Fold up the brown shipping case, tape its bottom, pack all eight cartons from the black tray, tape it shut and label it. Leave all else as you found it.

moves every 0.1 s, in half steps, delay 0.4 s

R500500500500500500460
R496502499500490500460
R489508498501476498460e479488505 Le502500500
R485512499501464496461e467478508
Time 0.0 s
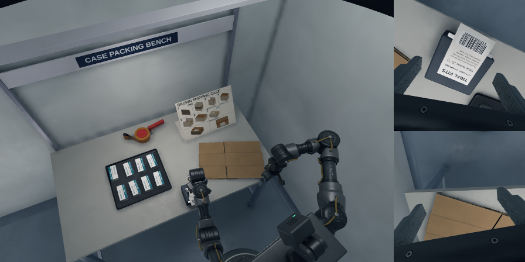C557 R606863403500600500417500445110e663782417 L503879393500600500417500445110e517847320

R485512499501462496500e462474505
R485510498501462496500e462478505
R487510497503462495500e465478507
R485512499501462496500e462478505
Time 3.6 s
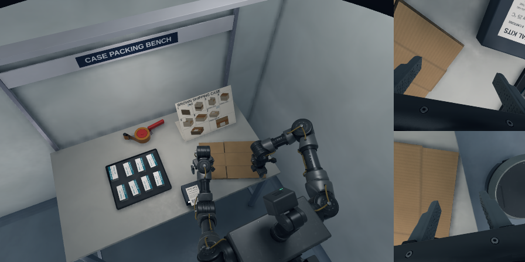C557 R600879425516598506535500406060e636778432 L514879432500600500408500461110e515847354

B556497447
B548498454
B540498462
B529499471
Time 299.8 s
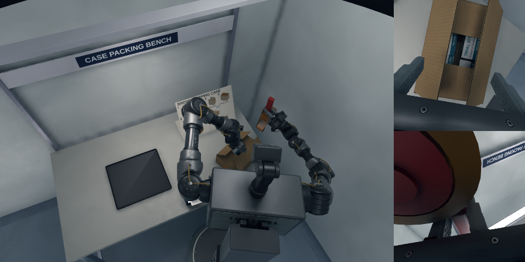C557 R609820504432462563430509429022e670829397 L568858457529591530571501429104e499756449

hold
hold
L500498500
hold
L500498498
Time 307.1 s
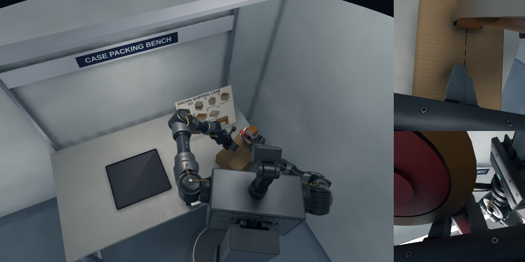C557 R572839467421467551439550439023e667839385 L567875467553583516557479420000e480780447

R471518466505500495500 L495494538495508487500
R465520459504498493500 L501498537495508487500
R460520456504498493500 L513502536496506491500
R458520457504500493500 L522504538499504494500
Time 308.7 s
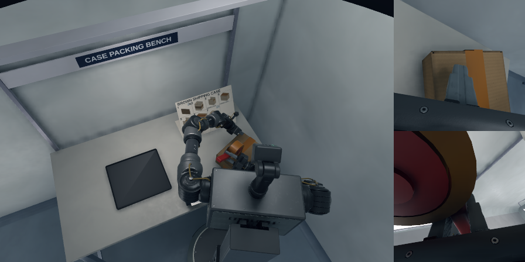C557 R542849436413477544457580457023e658846381 L583877490568573503542465416000e500791446

R464516463505500495500 L523522484
R464514463505500495500 L508526492
R462514464507500494500 L499530496
R465516465507500494500 L500526498
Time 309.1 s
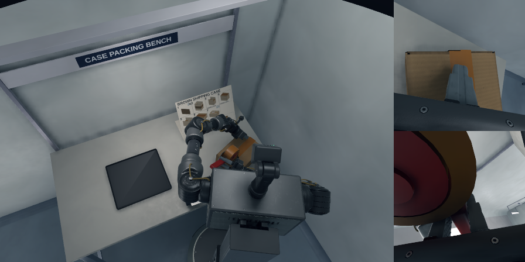C557 R534853429412480542463585463023e654848380 L591880484568573503542465416000e504794445

R468514469507500494500 L500516500
R472514472506500492500
R475518475506500492500
R474520478507500494500
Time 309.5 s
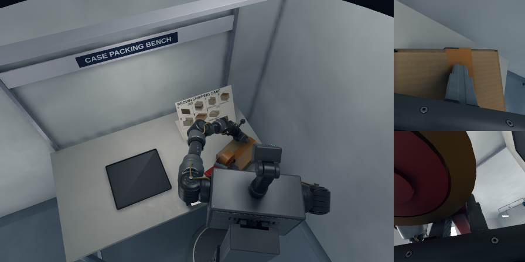C557 R527856421411483541468589468023e649851378 L592885483568573504542465416000e506797444

R476520479505500495500
R481518480503500497500
R484520483505500495500
R485520487508500492500
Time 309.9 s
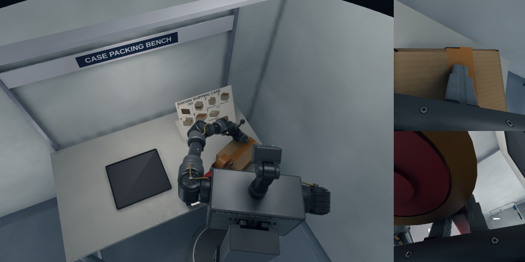C557 R522859416410486540474593473023e645853376 L592885483568573504542465416000e506798444

R487520491510500491500
R490526494510500489500
R495530495510500489500e492498508
R498530499510500489500
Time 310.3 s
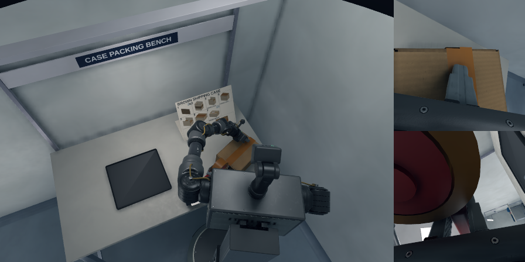C557 R518863412409488540477594477022e641854374 L592885483568573504542465416000e506798444

R506520509
R514510517503500497500
R514502515
hold
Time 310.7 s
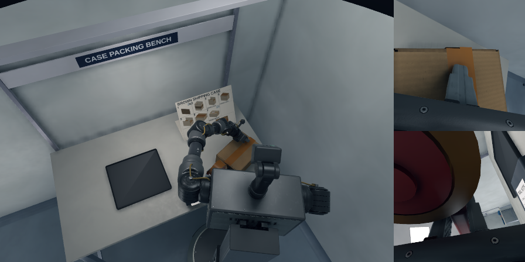C557 R516870410408491539484597484022e639855374 L592885483568573504542465416000e506798444

hold
hold
R506516509
R506530509
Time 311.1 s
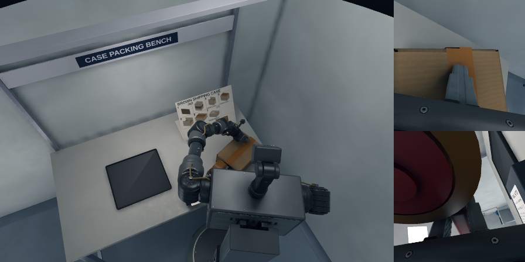C557 R517871411408491538484597483022e639854375 L592885484569573504542465416000e506798444

R506538509
R508538508
R510538508
R511534510
R511512512500502500500
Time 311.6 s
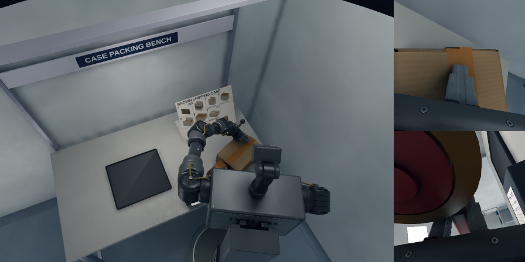C557 R517874411408491538484597483022e638855374 L592885484569573504542465416000e506798444

R512488514495502505500
R512474514492502508500
R511472512492502508500
R508470508492502508500
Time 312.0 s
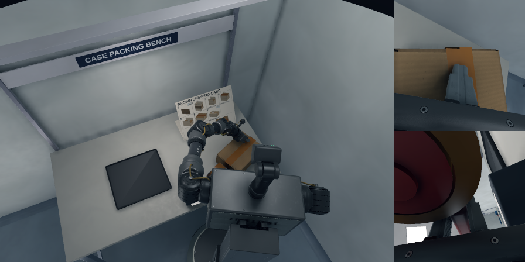C557 R517882411408491538483597483022e635856372 L592885484569573504542465416000e506798444

R508470506490500511500
R505470505488500511500
R503474505490500511500
R503482503496500507500
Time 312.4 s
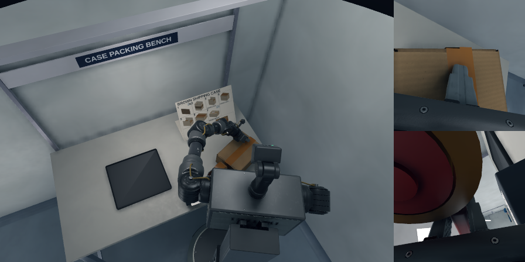C557 R519877413409488540477594476022e637856371 L592885484569573504542465416000e506798444

hold
R500498500
hold
hold
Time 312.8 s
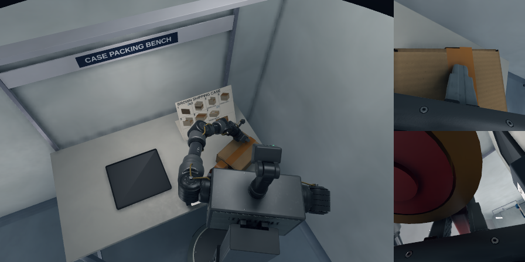C557 R520871414410483541469589468022e638856370 L592885484569573504542465416000e506798444

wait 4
R506454509490500509500 L492478500
R514408517478500520500 L483446506e474448519
R522384521475500525500e529490509 L473424517e462432522
R523386519478500526500e523490509 L461430516
R524388523478500526500e519490510 L449438519
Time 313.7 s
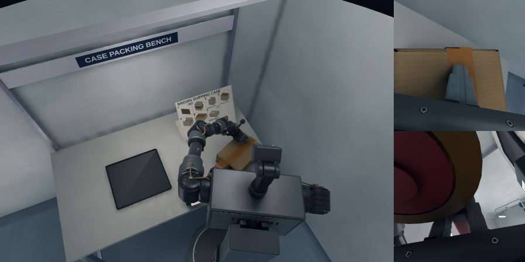C557 R520871414411483541468589468022e638856370 L592885484569573504542465416000e506798444

R525392525479500524500e518492514 L443446520
R528392528481500521500e517490519 L440448523
R529400526484500518500e515488519 L446450522
R518434516490500511500e507492513 L465466515
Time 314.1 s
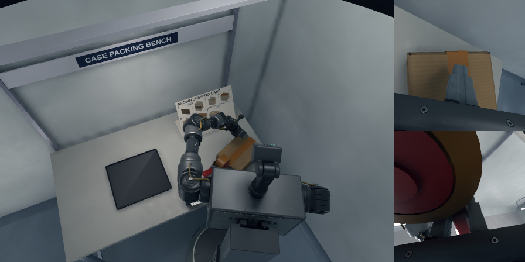C557 R524850418414476545454576453022e644855371 L587873486568573504542465416000e499787447

R507476504e501498506 L486488503
Re500500502
hold
R500498500
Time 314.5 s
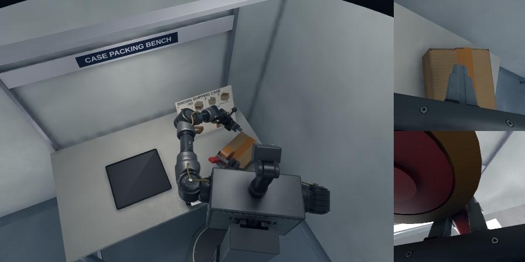C557 R530827424419470550443558442022e648852375 L574860491568573504542465416000e487776449

R500498500502500500500
hold
L500502500
hold
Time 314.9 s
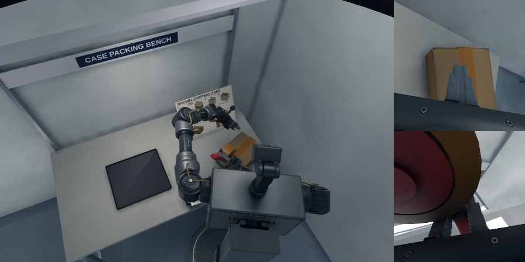C557 R530826424419470550443557442022e648853375 L573860491568573503542465416000e486776449

hold
hold
B499500501
B494500508
B484500520
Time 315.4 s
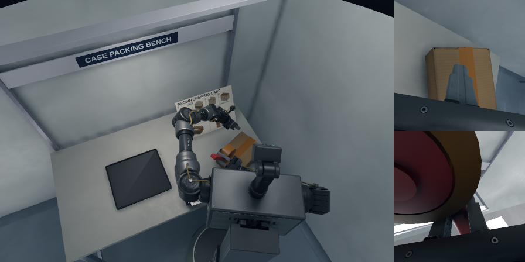C557 R530826424419469550443557442022e648853375 L573860491568573503542465416000e487777449

R497498495 L495496495 B472499535
R493496489 B461498549
B452497559
L496494493 B446497565
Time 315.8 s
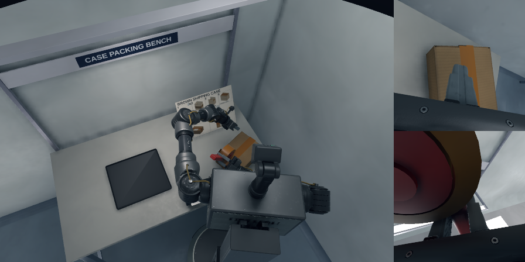C557 R528826422418469548444557440022e646852374 L569861490568574505544465418000e483777444

R501498496 B442497569
B442496571
B443496571
B446497565
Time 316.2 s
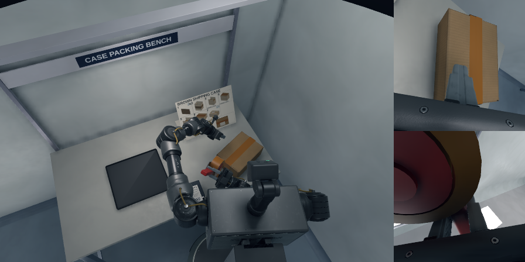C557 R511826394410469532456558431022e636853369 L539860468566573517558465426000e464777409

B452497557
B462498547
B471499535
R502500510 L504504507 B482499520
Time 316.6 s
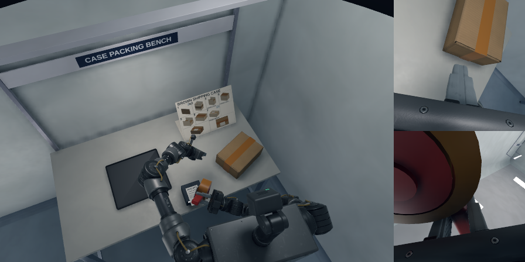C557 R498826357406469513471558424022e626853359 L510860436561573531572465440000e449777362

B495499509
R500500508 L502504508 B506499507
B515500516
L499504504 B524500528
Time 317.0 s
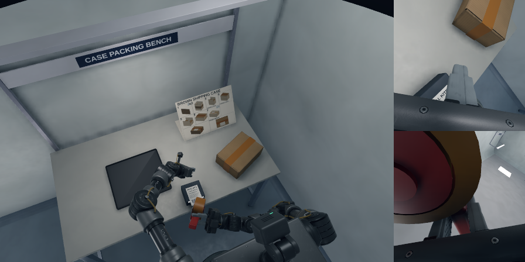C557 R496826337405469502480558421022e622853354 L499860416557573537579465449000e445777337

L493502498 B532501537
B540501546
R496500499 B547502553
B554503560
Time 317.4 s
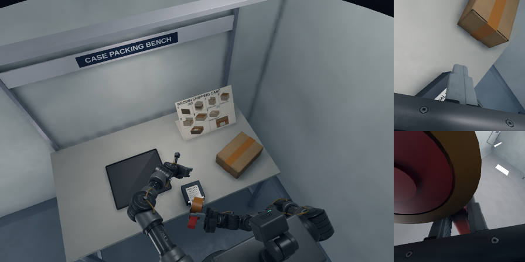C557 R493826339405469499482557420022e619853357 L493860419555574539580465451000e443777337

L497502503 B559503565
B564504569
B566505573
R495498497 L497500497 B568505575
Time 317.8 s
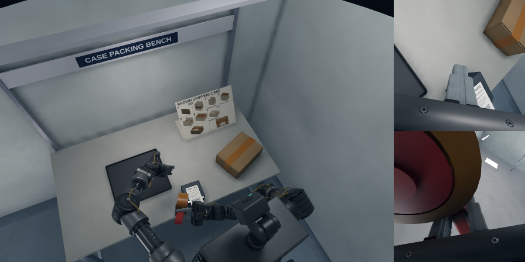C557 R472826345406469484495557418022e592853385 L459860424548574547587465465000e422777334

B569505574
B569505574
B566505571
B565505568
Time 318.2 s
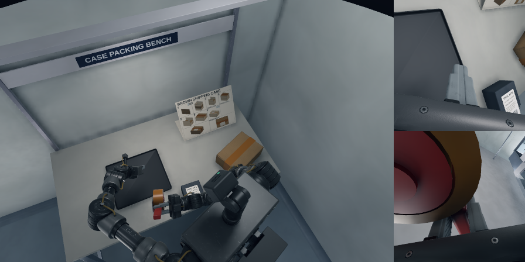C557 R443826348412469464513557419022e552853413 L414860422537574557592465485000e397777326

B560504562
B555504558
B548503551
B541502542
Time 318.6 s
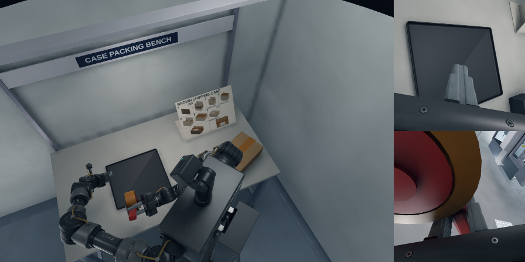C557 R414826344422469445531557424022e506853432 L369861410524574563593465506000e374777313

L506496501 B533502534
B525502526
R506496501 B517501516
L505496503 B507501506
